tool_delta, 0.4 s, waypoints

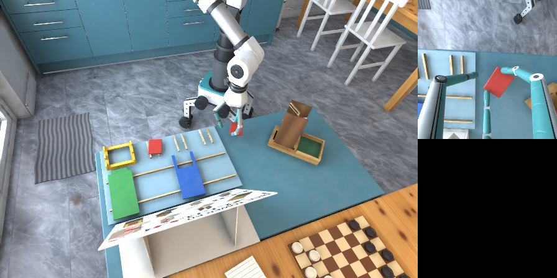R 139 764 673, 0 100 0, 99 0 -13, 61, tips 0 -31 199, 42 20 200, -29 16 200. Base. Camera 1572, 6 78 62, 100 -7 0

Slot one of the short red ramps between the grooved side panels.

R498501329500500500485t500500500i490497499m510500498 B500500500
